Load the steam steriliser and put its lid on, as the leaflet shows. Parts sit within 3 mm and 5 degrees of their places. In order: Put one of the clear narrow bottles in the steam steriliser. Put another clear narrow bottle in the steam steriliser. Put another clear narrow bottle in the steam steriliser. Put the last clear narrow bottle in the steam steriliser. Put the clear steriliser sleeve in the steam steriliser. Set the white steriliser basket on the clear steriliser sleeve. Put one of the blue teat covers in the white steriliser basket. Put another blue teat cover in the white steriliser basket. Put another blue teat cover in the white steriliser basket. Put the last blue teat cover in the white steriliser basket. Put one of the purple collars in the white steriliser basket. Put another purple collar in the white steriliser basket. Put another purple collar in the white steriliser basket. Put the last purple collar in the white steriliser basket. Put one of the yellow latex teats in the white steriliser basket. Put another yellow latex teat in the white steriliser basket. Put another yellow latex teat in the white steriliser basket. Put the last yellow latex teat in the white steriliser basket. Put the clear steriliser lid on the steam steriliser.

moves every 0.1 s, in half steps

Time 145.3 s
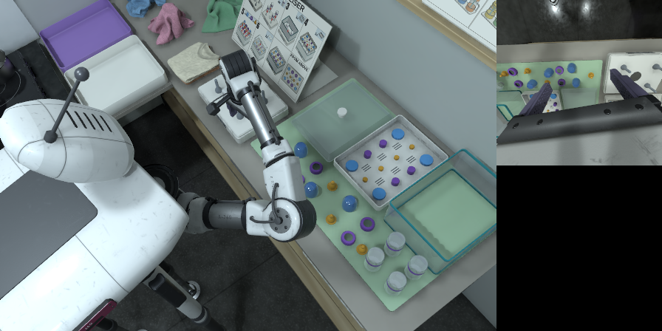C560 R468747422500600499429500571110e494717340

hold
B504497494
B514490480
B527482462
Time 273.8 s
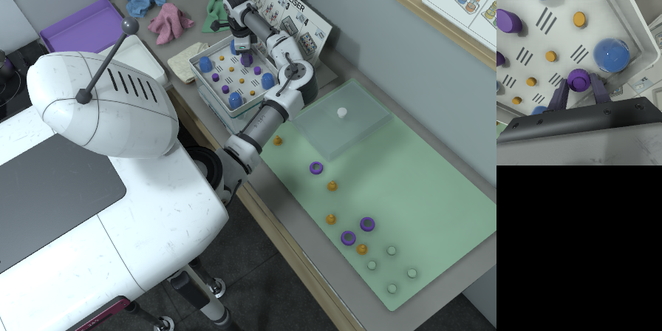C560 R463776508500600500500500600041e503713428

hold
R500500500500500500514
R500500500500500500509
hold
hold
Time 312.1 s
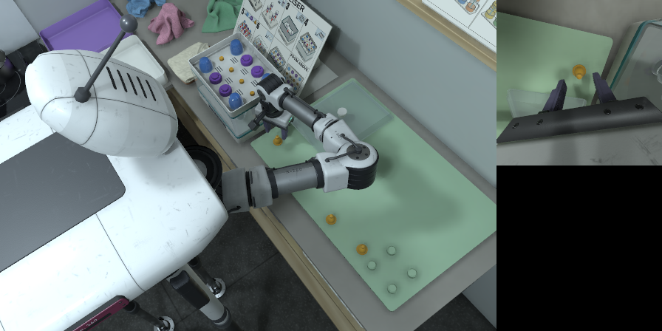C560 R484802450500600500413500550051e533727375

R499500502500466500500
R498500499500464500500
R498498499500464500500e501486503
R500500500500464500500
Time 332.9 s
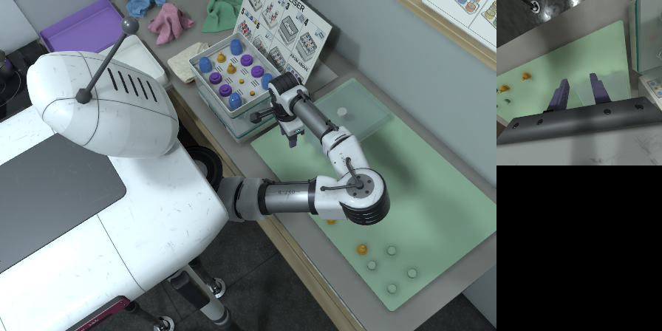C560 R495772422500600501458499591040e530699342

R555536408
R555538408
R555540408e454518393
R554542410e448516402
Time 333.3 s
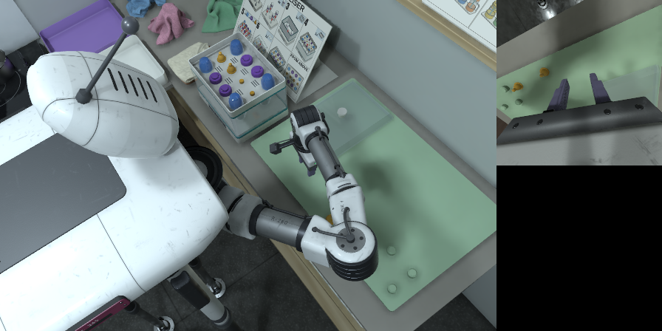C560 R507781402499600500458499591040e522705317

R551544411e444516406
R551548411e441520416
R550552415498500499500e444518429
R544554428
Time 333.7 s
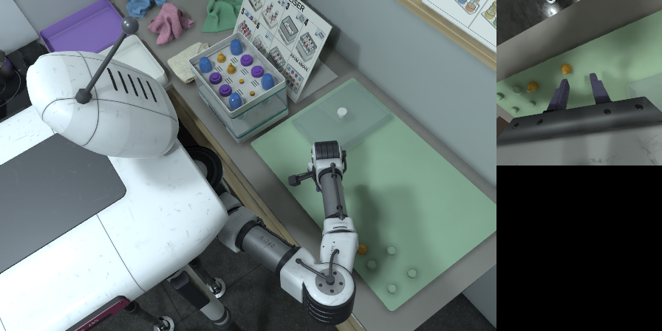C560 R517792384499600500458500591040e510709299

R534552445
R519546467
R509536484
R504522495
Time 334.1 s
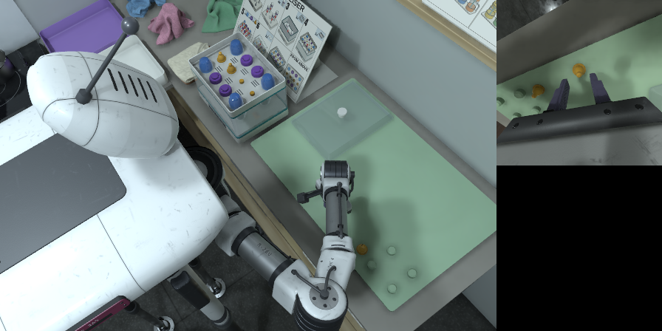C560 R521801378499600500458500591040e505714293

hold
hold
hold
hold
R497522501
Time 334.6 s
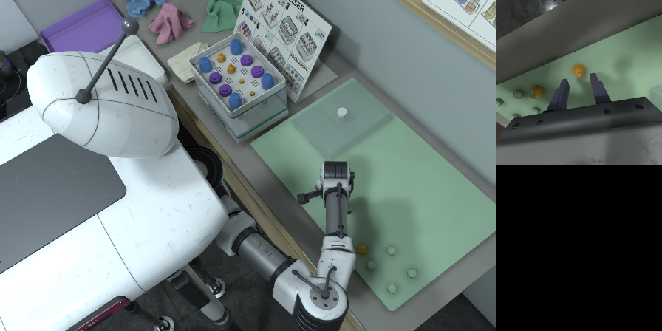C560 R521801378500600500458500591040e506714293

R497544501
R498550499e509526509
R500542500
R500526500
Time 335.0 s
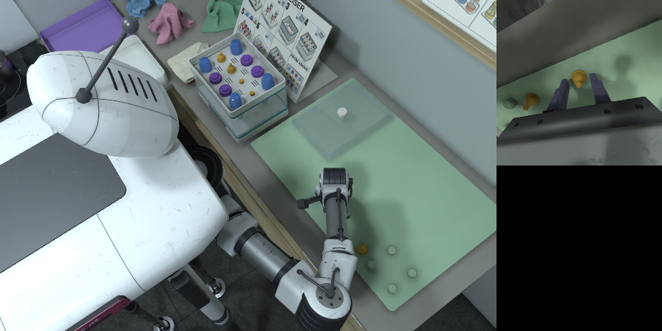C560 R521810378500600500458500591040e507720295

R500512500
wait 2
R500500500
hold
R500500500500500500460
hold
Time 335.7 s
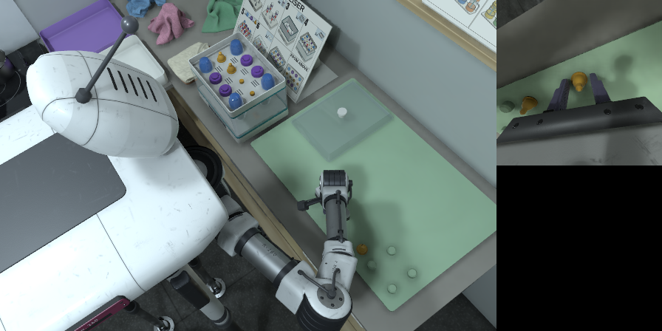C560 R521812378500600500458500591040e507721295

hold
hold
hold
hold
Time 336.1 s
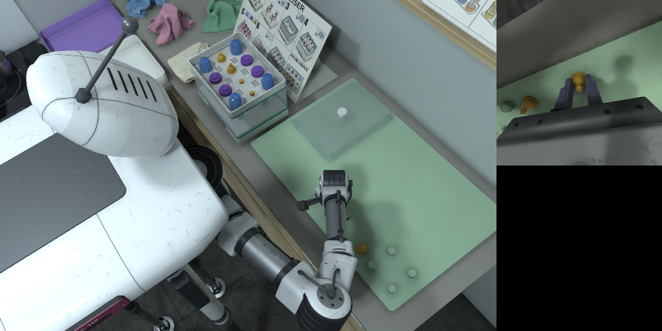C560 R521812378500600500458500591023e507721295

hold
hold
R498480505
R492456514
R477440536
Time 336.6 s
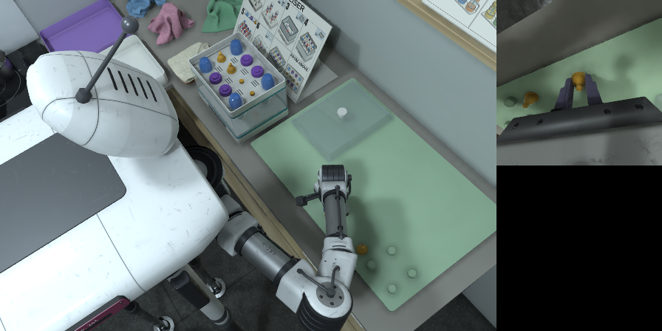C560 R520806380500600500458500591023e508719295

R464434560e536472541
R456436577e551476558
R453442584e557482574
R450446585e557484583
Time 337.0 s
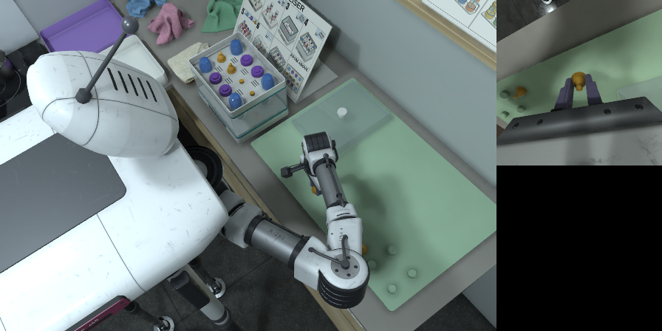C560 R510792396500600499458501591023e517714307

R450450587e555486591
R449452589e551488600
R449454589e545484604
R449456589502500501500e536482611
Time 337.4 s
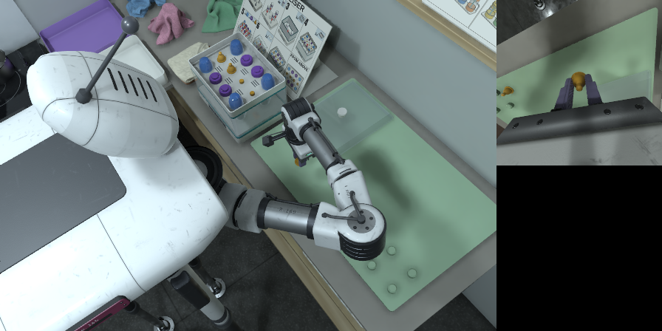C560 R499782415500600499458501591023e528710328

R448456591e529484616
R447458592e521482619
R447462592e512480619
R445464592e504484618
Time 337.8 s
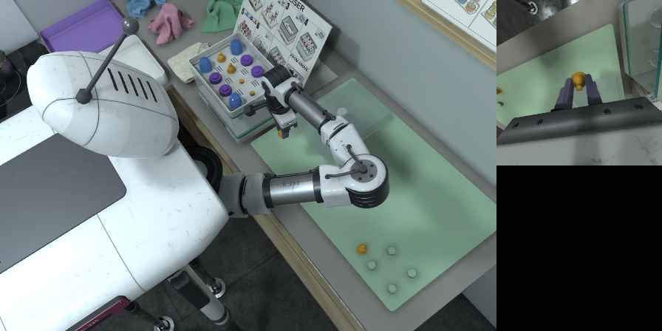C560 R488773435500600499458501591023e533706354

R445464592e494480616
R447466592
R446468594
R445472593
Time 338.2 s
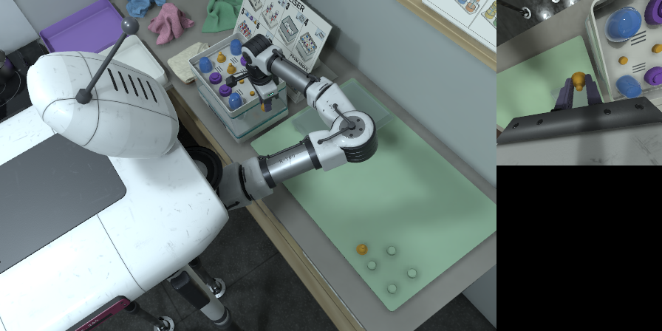C560 R477766455500600499458501591023e530702379

R445476593e464486604
R444480595e458490602
R444484595e454496598
R447498592e451500590
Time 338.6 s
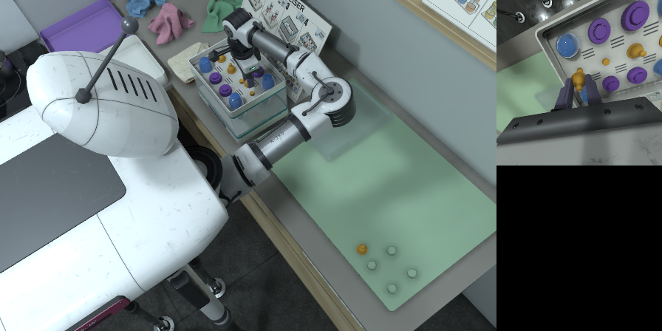C560 R465762475500600499458501591023e521701401

R453512584
R466526559
R482536536
R493534515
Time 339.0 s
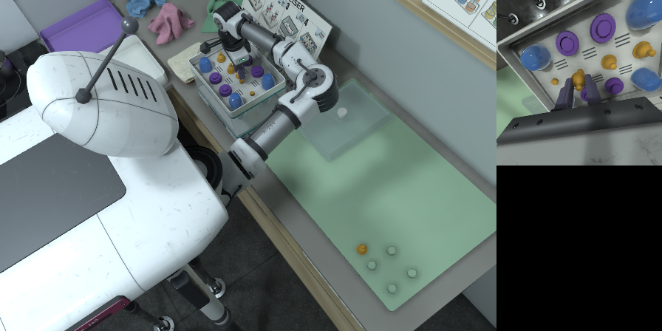C560 R458768486500600499458501591023e513704415

R498524504
R500512500
hold
hold
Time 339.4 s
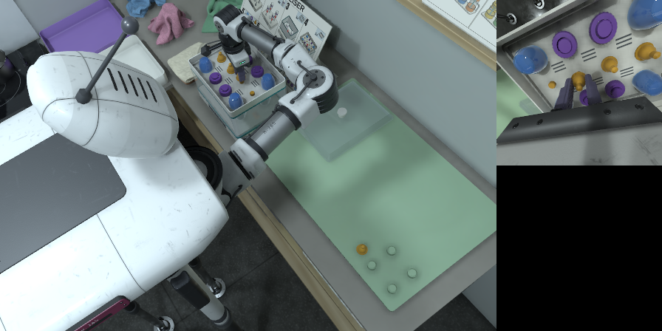C560 R458770486500600500458500591023e513706415

R501514498
R501528498502500501500
R502528501
R502518501e500500500
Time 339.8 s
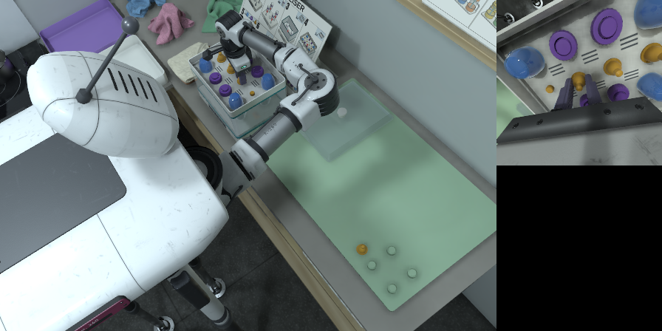C560 R458775486500600500458499591023e514708415

R500510500e500500500
R500506500e500500500
hold
hold
R500504500500500500517
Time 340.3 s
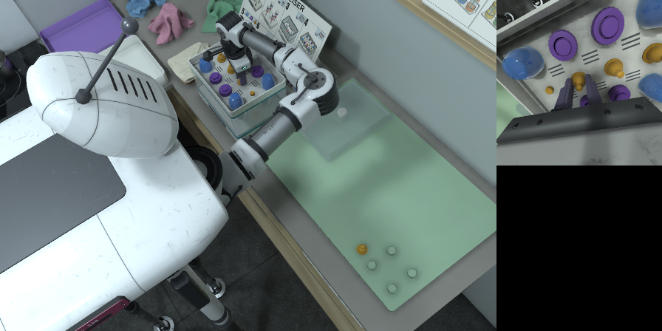C560 R458776486500600500458500591023e514708415

hold
hold
hold
hold
hold
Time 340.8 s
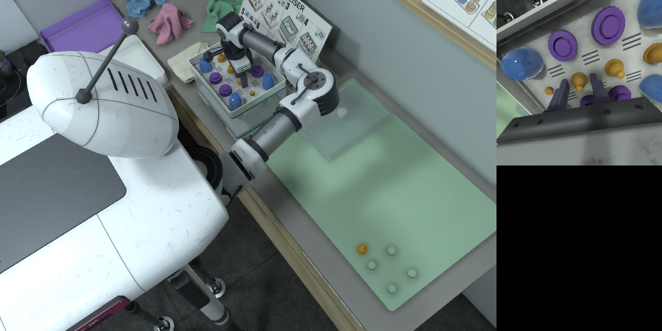C560 R458776486500600500458500591040e514708415

hold
hold
R500476500
R502450496
R511426481
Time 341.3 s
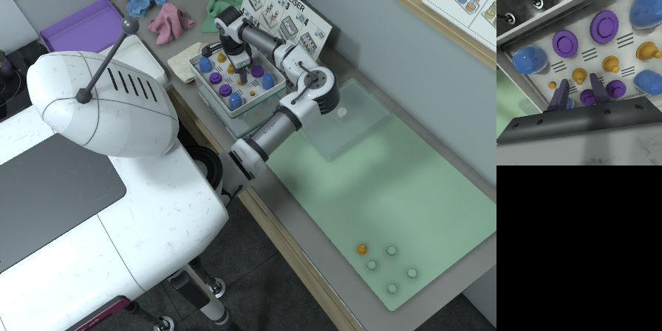C560 R459769485500600500458499591040e514706415

R522418462e519456458
R540430437e532456435
R552452418e543470414
R559474408e549488401
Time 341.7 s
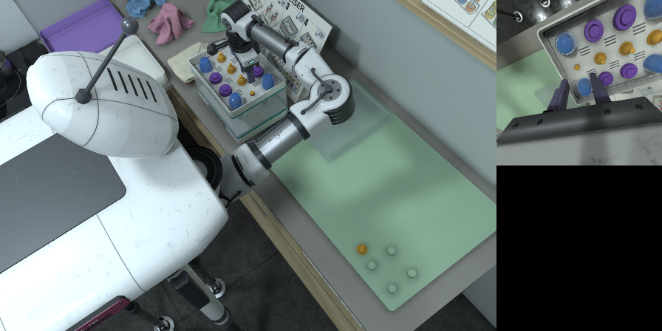C560 R468756471500600501458499591040e521698401

R561490405e544496397
R562502403e541502391
R562506401e533508388
R560512402e526512384
